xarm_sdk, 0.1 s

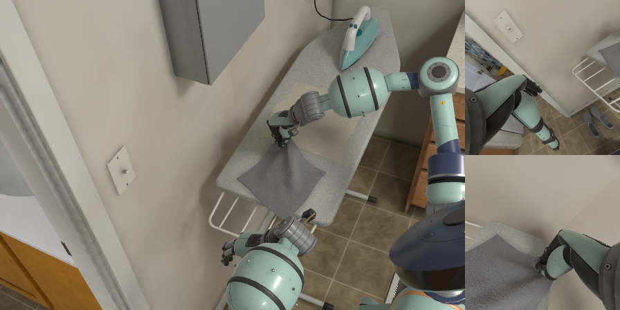R 564 -403 963, 0 0 -100, 96 -27 0, 0, tips 12 39 123, 21 42 123, 1 50 126, -13 47 121. L 426 51 1062, 0 0 -100, -100 0 0, 96, tips 15 12 123, 21 -106 124, 4 -106 125, -13 -107 122. Camera 117 577 2097, 36 -57 -74, -89 -45 -8
right.set_servo_cartesian([564.0, -403.1, 963.1, -179.8, -0.2, 74.3])
right.set_gripper_position(0)
right.move_thumb(12.4, 38.9, 123.2)
right.move_index(20.7, 42.0, 122.6)
right.move_middle(1.4, 50.3, 125.6)
right.move_ring(-12.6, 46.7, 121.4)
left.set_servo_cartesian([425.9, 51.0, 1062.0, 180.0, 0.1, -90.0])
left.set_gripper_position(850)
left.move_thumb(15.0, 12.0, 123.1)
left.move_index(21.1, -105.6, 124.2)
left.move_middle(4.0, -106.2, 125.3)
left.move_ring(-12.6, -106.9, 121.5)

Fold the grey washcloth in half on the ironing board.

right.set_servo_cartesian([553.8, -402.8, 967.3, -179.8, 0.3, 83.9])
right.set_gripper_position(4)
right.move_thumb(18.4, 68.2, 109.3)
right.move_index(18.3, 29.4, 115.7)
right.move_middle(4.6, 39.8, 119.6)
right.move_ring(-12.5, 46.8, 121.1)
left.set_servo_cartesian([426.0, 51.1, 1061.8, 180.0, 0.1, -90.0])
